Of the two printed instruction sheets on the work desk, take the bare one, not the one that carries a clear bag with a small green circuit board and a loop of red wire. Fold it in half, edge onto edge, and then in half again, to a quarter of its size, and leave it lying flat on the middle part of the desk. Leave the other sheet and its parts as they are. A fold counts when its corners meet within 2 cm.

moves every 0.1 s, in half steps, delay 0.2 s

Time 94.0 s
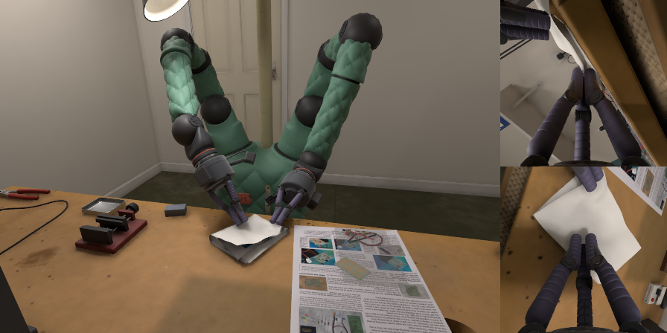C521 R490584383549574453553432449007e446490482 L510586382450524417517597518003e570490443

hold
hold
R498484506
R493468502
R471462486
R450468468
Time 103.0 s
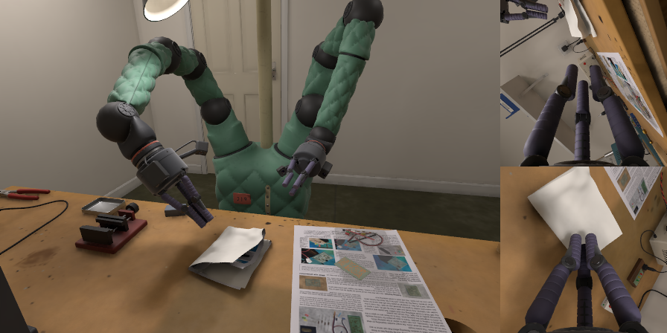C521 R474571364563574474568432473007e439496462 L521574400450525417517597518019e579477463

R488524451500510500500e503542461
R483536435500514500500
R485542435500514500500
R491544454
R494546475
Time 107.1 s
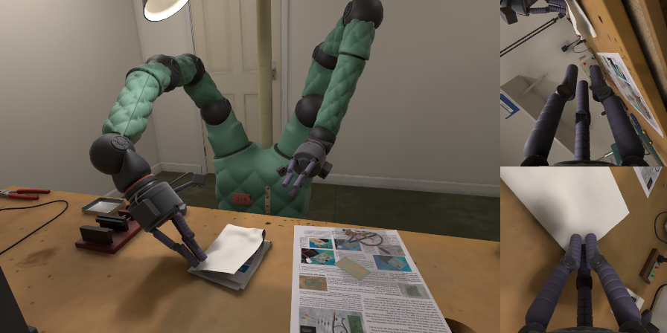C521 R471583352560573469566432467007e439507453 L521574400450525417517597518019e579477463

R480444552
R483458541
hold
hold
R499494504
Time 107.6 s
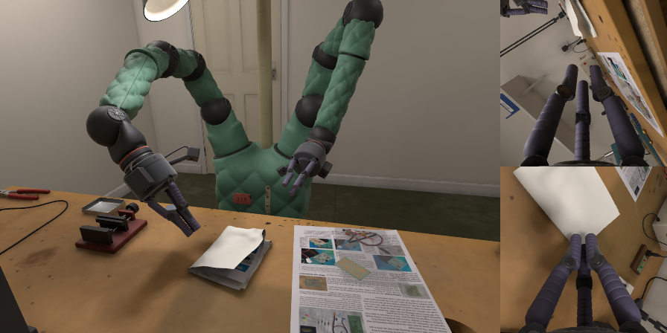C521 R468572360560573469566432468007e437498461 L521574400450524417517597518019e579477463

hold
hold
hold
hold
R527510526
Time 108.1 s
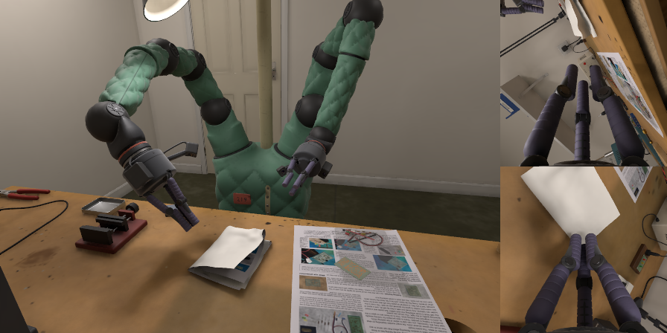C521 R468571361560574469566432468007e437497462 L521574400450525417517597518019e579477463

R552524550
R577534572
R582538575
R566544559
R541552540e514516514
R521554520
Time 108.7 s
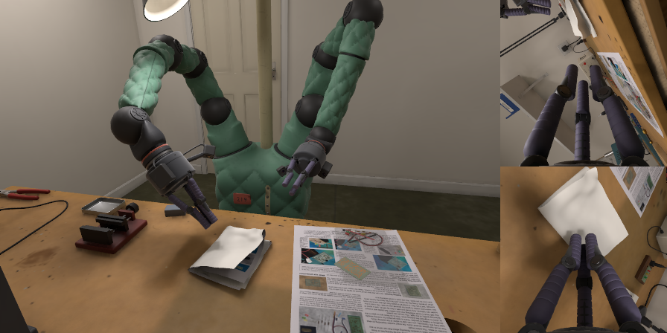C521 R477576369560574469566432468007e440494468 L521574400450524417517597518019e579477463

R509550510
R505542504
R501532503
R499520502
hold
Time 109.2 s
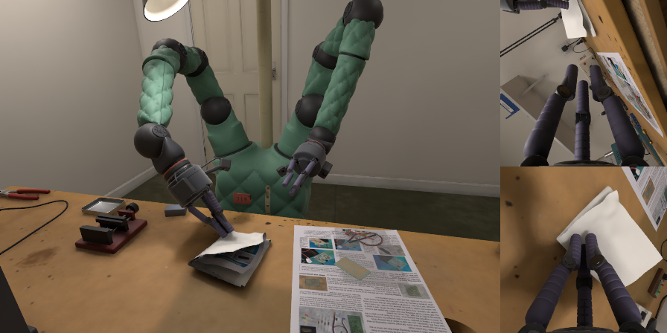C521 R482586374560574469566432468007e441498469 L521574400450525417517597518019e579477463

hold
hold
hold
R501514504
hold
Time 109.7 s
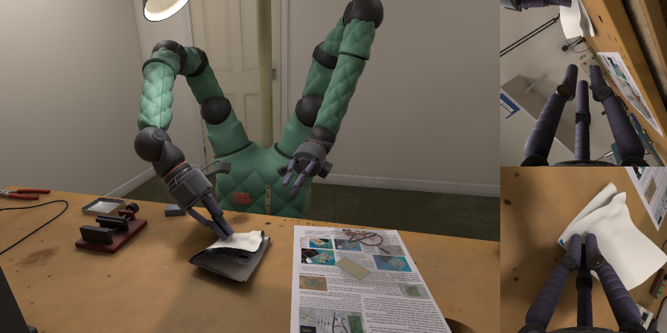C521 R482587374561573469566432468007e441498468 L521574401450524417517597518019e579477463

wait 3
R501510504
R501502503
R498482499
R494464494
R483452471
R472456452
R474486453
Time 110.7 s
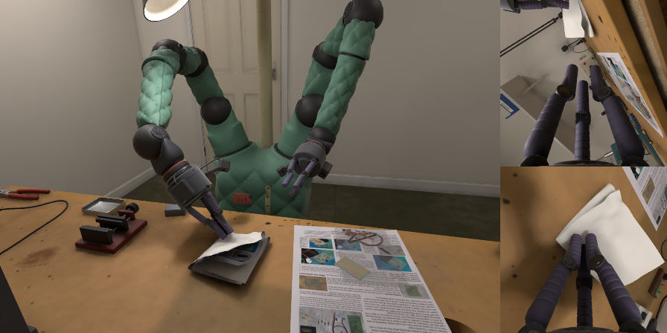C521 R482584373561573470566432467007e441498468 L521574400450525417517597518019e578477463

R483520469
R494538487
R499540497
R500532500
R499522502
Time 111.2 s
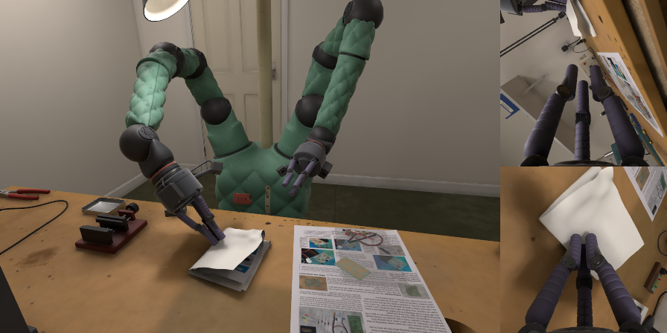C521 R479584366560574470566432467007e440500463 L521574400450525417517597518019e579477463

hold
R501514503
hold
hold
hold
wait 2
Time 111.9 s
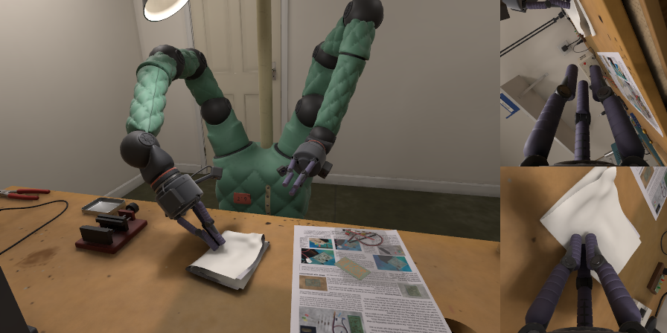C521 R478587366561573469566432468007e440502462 L521574401450524417517597518019e579477463

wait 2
R502512505
R502502505
R499488502
R492470487
R485456471
R479462459
R479482459
R483496471
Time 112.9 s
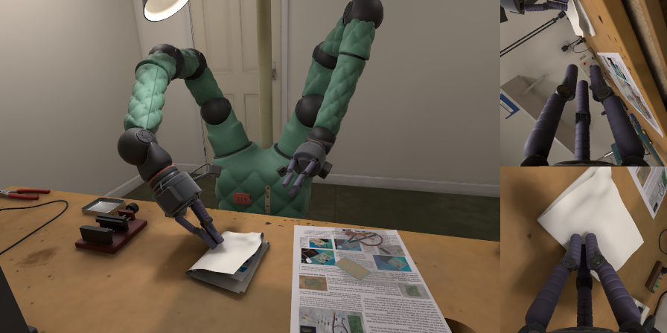C521 R477584364561573469566432467007e440501462 L521574400450525417517597518019e579477463

hold
hold
hold
hold
hold
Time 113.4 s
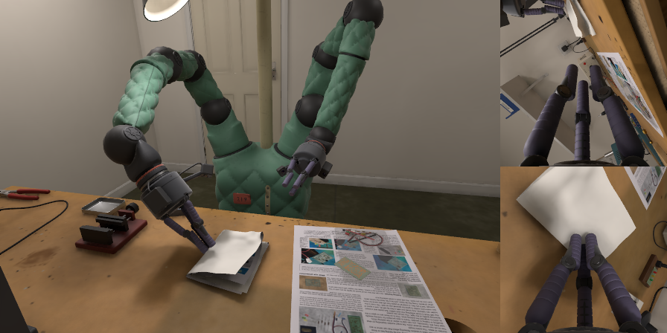C521 R475582358560574470566432467007e440503458 L521574400450525417517597518019e579477463

R500514500
R502530501
R502538501
R501534503
R499520502
hold
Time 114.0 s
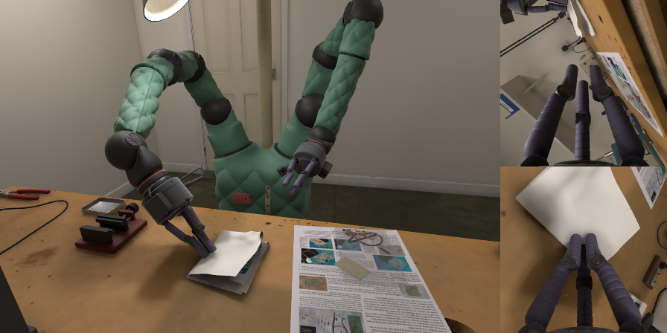C521 R475585358560574470566432467007e440505457 L521574400450525417517597518019e579477463

hold
hold
hold
hold
hold
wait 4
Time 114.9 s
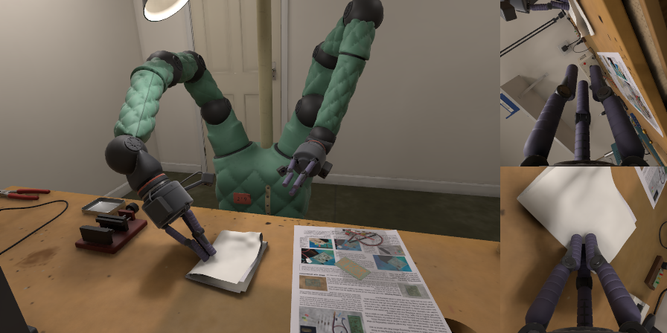C521 R475587358561573469566432468007e439506456 L521574400450524417517597518019e579477463

R501506503
R501486504
R501464504
R495440507
R486422510
R473414516
R465420522
R468438518
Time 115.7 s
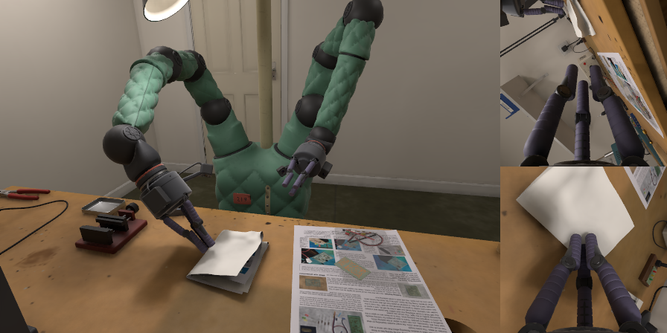C521 R474580358560574469566432467007e439502458 L521574400450525417517597518019e579477463

hold
hold
hold
R499496502
hold
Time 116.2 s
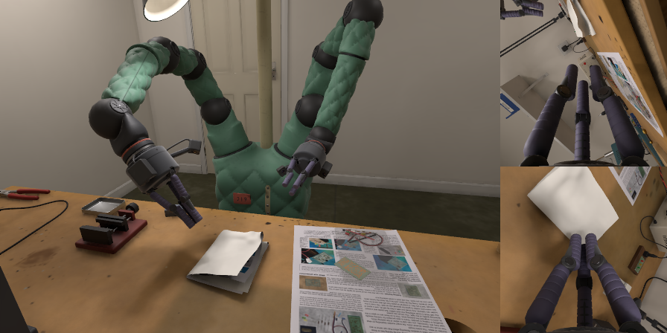C521 R469570361560574469566432468007e438496463 L521574400450524417517597518019e579477463

L501490496
L505462474
L507430445502500501500
L498426416508504501500
L485442397518508504500
L467474382528512506500
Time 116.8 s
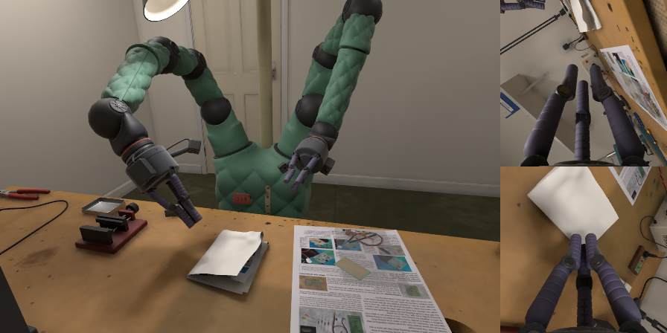C521 R469570361560574469566432468007e437496463 L522570397450525417517597518019e579474466

L453498373535516508500
L446514371540518508500
L442520369542520508500
R500498500 L442524369542520508500
R504500495 L442524369542518508500
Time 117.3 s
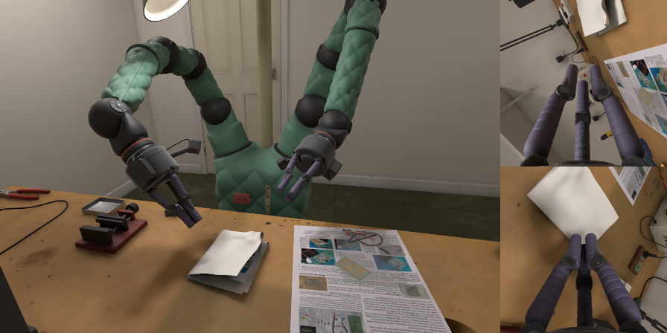C521 R469570361560574469566432468007e438496463 L515565372441538428515592536019e578470460

R509506482500496500500 L443526374540518508500
R516512467500494500500 L444528381538516507500
R520516454500492500500 L448540401528512504500
R524520449500490500500 L450552425520508503500
R526520445500490500500 L451560451
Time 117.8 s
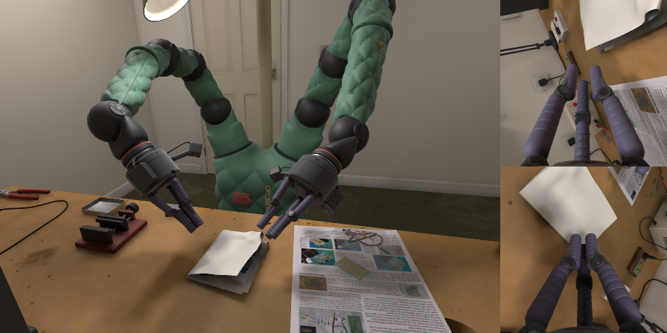C521 R470571358561574470567432469007e438498460 L503570347431551449516580558019e573476436

R527520448500492500500 L456562468
R522516457500494500500 L466556482
R515512469498496499500 L480546491
R508504484 L490532499
R505500493498498499500 L495520502
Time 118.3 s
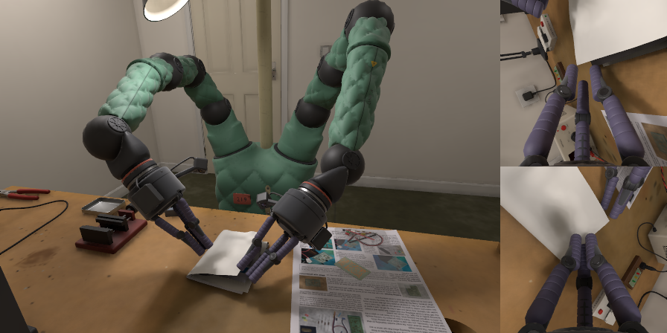C521 R475576348562574475569433472007e442507449 L495582338429554454517576562019e567486422

L499510502
L499504502
hold
hold
hold
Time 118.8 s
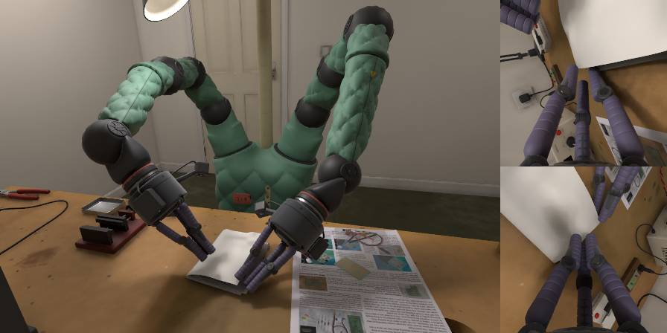C521 R476576346563574475569432473007e443509446 L494585337429553454517577562018e566489420

hold
R497512503500504500500 L499504504
R495528502500508500500 L497508503
R495542502500510500500e499524502 L497510503
R495544502
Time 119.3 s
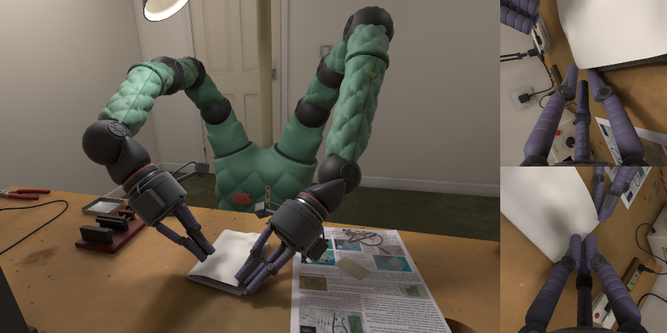C521 R476576346563574475569432473007e443509446 L494585337429553454517576562017e565490419

R497540503500506500500 L497506503
R497530503
R499520504
R497510503
R492504506
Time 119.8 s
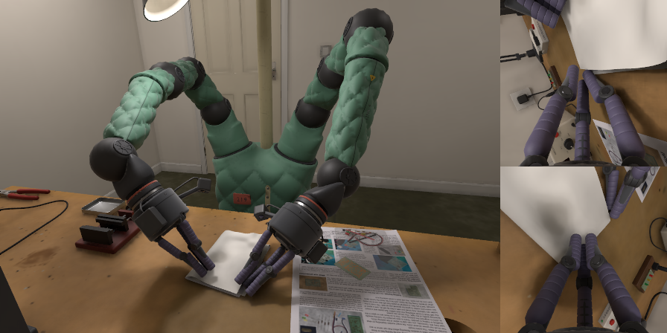C521 R475585346561574472567432470007e442513447 L494587337429553454517577562016e565491419

R487500508
R481498510
R481498512
R478500514
R478500514
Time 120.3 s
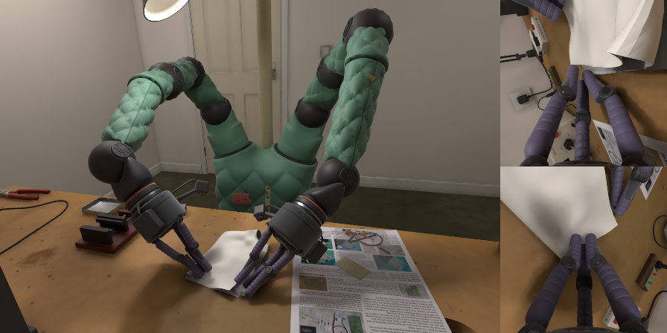C521 R474586347561574471567432470007e441513447 L494587338429553454517577562016e565491419

R481502510
R487502508
hold
hold
hold
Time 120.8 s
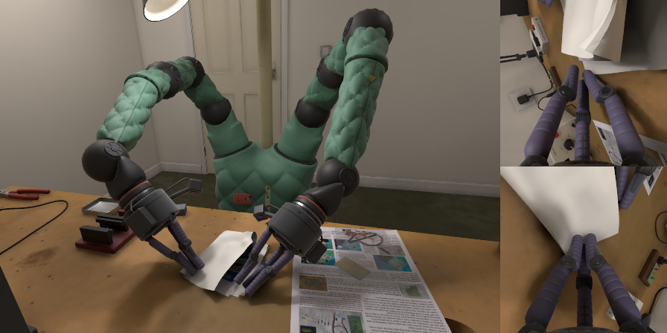C521 R470586348561573471567432470007e440512448 L494587338429553454517577562016e565491419

L504482501
L510464501
L528446510
R499498504 L546436520
R499488504 L563434531
R501476504 L570438535
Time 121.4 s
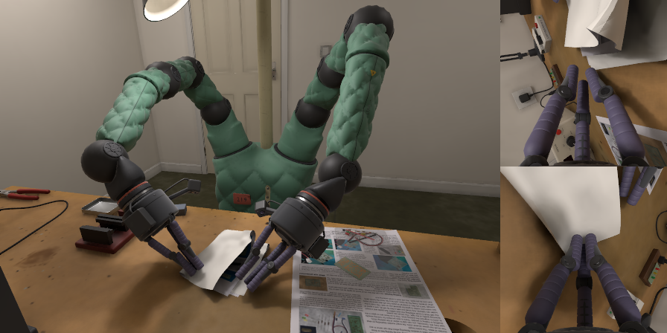C521 R470586348561574471567432470007e439512449 L495584338429553454517576562017e566488421

R501462503 L557452531
R499450504 L539466522
R492442512 L519480513
R481438525
R472432539
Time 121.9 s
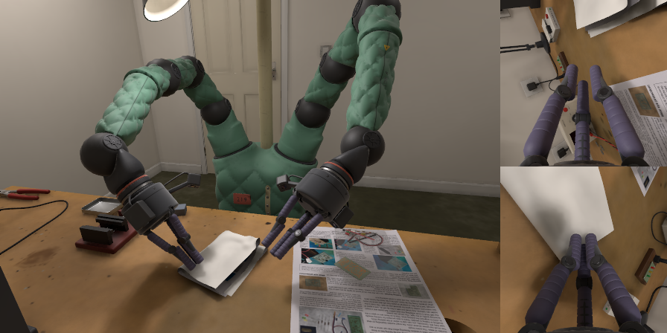C521 R470582348561574471567433470007e439510449 L506573343429553454517577562019e573480430

R466432549
R472446539
R482468526
L499498502
hold
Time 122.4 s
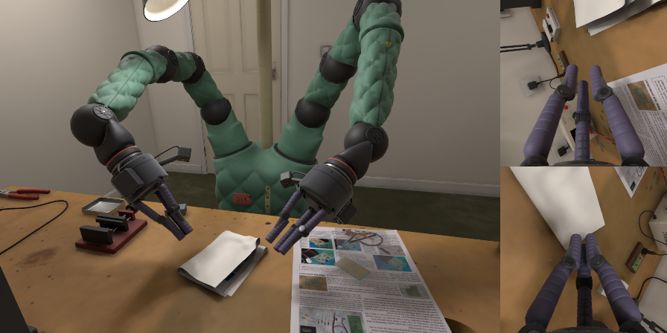C521 R465570355561574471567432470007e437501457 L507572344429553454517576562019e574479431

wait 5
L499496504
hold
hold
hold
L513494543
L524490583
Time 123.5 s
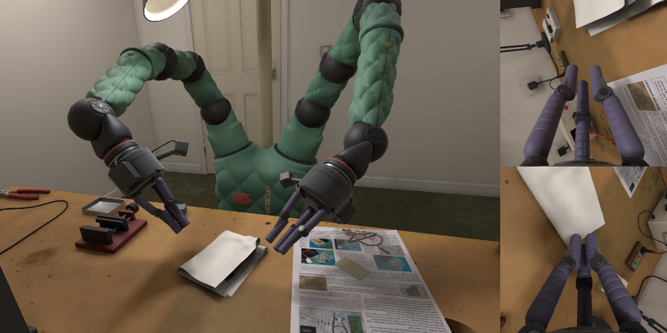C521 R464569356561574471567433470007e436500457 L507572344429553454517576562019e574479431

L536488621
L539486635
L541488637
R499498502 L541488637
L539488637
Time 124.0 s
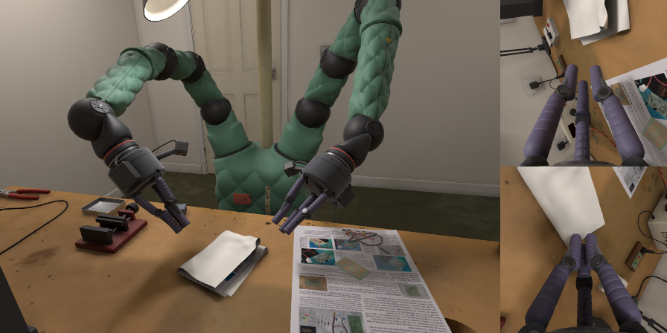C521 R465569356561574472567432470007e436500457 L512571358429553453517577562019e578473440

L540490639
L538490639
L538490632
L527492597
L514494556
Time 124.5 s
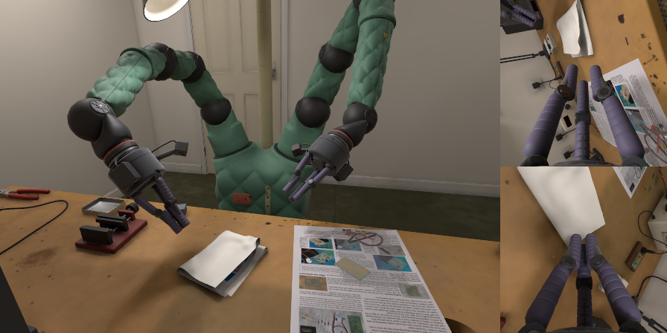C521 R464569356561574472567432470007e436500457 L520569384429553453516577562019e583465460

L505496523
hold
hold
hold
R508520507500510500500
